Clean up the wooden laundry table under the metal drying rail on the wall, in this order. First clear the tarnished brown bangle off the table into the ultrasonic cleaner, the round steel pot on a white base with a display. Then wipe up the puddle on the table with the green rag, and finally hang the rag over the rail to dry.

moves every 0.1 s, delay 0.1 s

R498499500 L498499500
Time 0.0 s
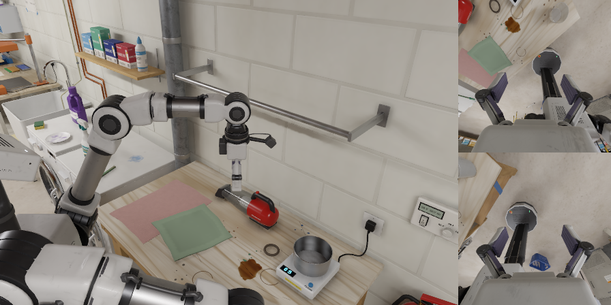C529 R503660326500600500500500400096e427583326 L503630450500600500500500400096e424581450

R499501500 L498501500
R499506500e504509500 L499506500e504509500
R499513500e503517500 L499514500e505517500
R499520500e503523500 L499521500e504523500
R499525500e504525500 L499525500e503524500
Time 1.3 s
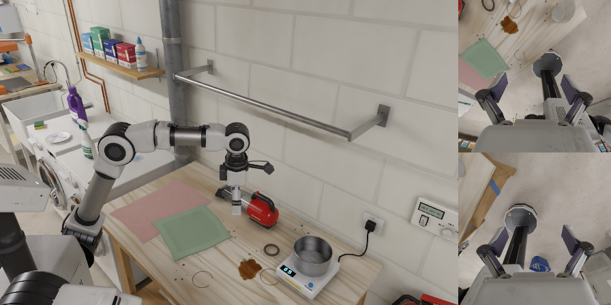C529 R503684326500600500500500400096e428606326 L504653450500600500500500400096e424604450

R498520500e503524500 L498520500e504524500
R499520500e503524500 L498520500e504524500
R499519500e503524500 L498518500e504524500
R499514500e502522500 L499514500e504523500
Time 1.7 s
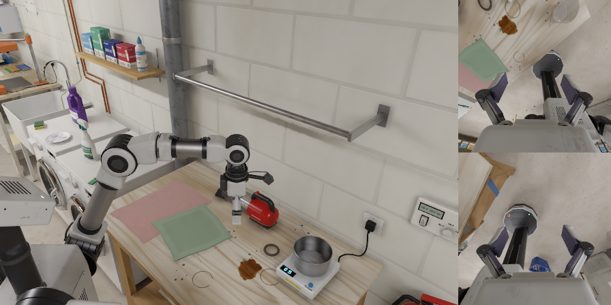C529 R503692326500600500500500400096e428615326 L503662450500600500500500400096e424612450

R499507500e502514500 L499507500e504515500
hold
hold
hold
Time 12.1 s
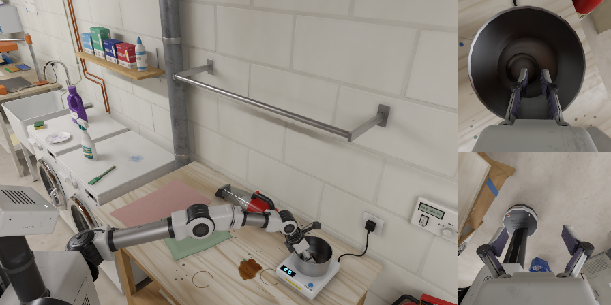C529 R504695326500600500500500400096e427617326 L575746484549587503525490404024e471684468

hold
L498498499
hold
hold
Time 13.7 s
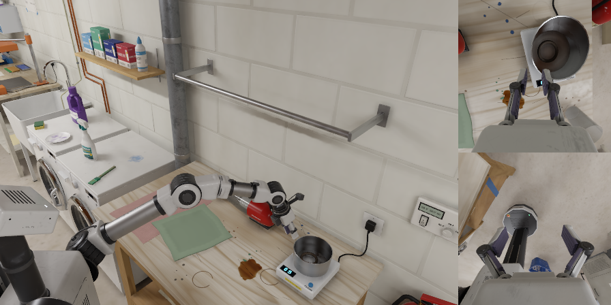C529 R503695326500600500500500400096e427617326 L553724498533594510556489418031e458654478

L451514531496481510508
L450517531496482510500
L450520532496482510509
L450520532496482509500
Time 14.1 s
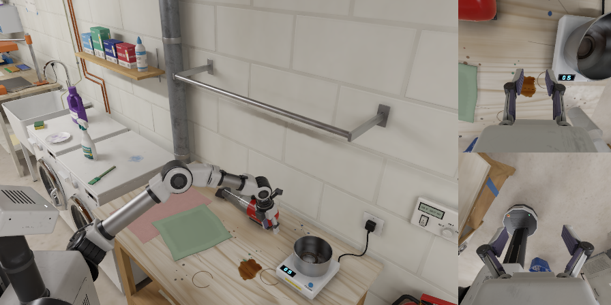C529 R504695326500600500500500400096e427617326 L534729510519598510576492436045e450649490

L450520531496481509508
L450520531496481509500
L450521531496482510507
L452523529496483509500
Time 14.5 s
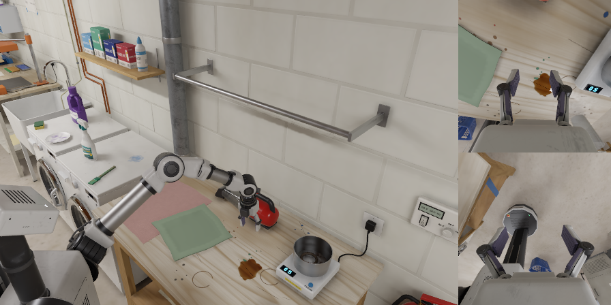C529 R504695326500600500500500400096e427617326 L515738523505600507590498457061e441650503

L455526527497484508500
L464532522498488506500
L473537516499493505500
L483535510
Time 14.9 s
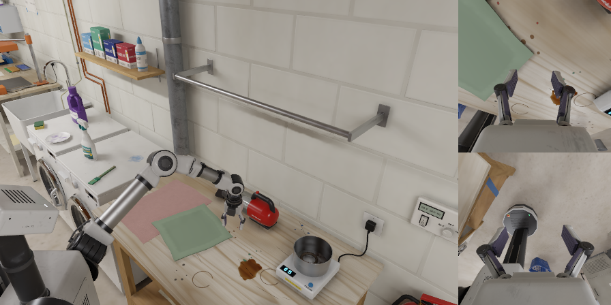C529 R503695326500600500500500400096e427618326 L499750533495600502597505475064e435657514

L490529505500499501503
L494516501500499500503
L496505500500500500503
L498499499
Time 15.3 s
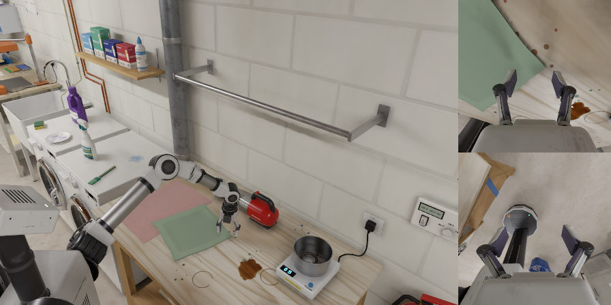C529 R504695326500600500500500400096e427618326 L495760535493600501597507477067e436661516

hold
hold
hold
hold
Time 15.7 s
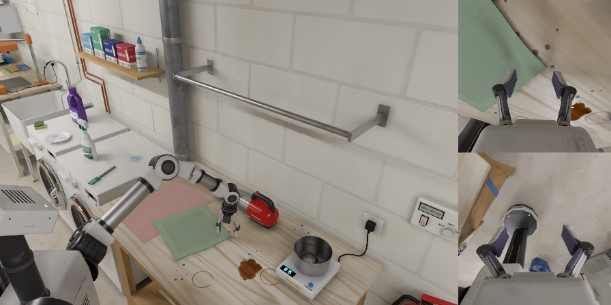C529 R504695326500600500500500400096e427618326 L495760535493600501597507476067e436661516

hold
hold
hold
L500498499
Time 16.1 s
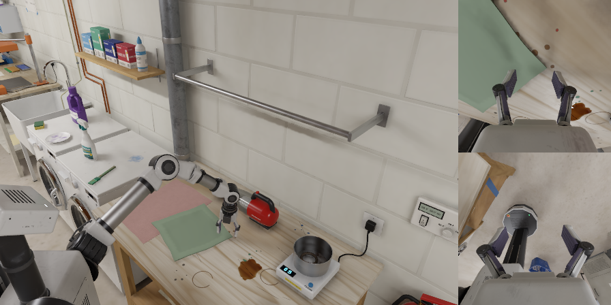C529 R503695326500600500500500400096e427618326 L495760535493600501597507476067e436661516

hold
hold
hold
L498505502501499500500
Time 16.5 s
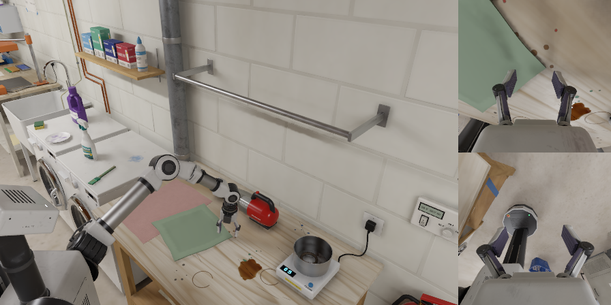C529 R504695326500600500500500400096e427618326 L496760535493600501597507476067e436661516

L497512506
L497515505
L498511502500499499460
L498505500500500499460
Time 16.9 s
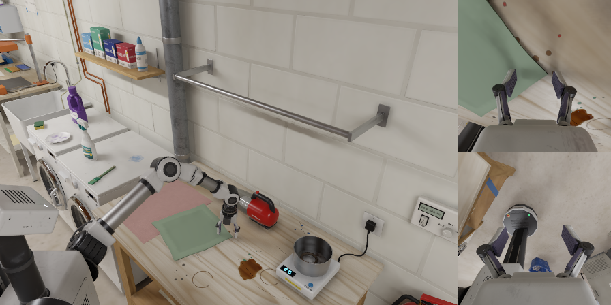C529 R504695326500600500500500400096e427618326 L495765537493600502597507478065e437664516

L498499499500500500460
L497500499500500501490
L499501500500500500490
L500501500500500500490
